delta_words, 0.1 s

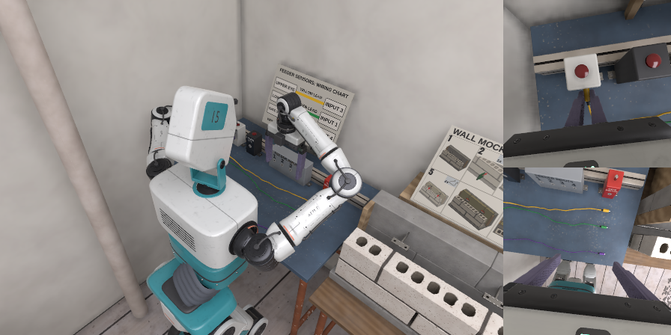R 118 809 937, 0 100 0, 72 0 -69, 128. L -102 1067 1475, 20 95 22, 72 0 -69, 13. Base. Camera 1130, 0 66 75, 100 0 0

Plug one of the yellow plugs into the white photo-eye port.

R near 1 L left 2 up 1 near 2 tipaway 0 open 21 B500500500
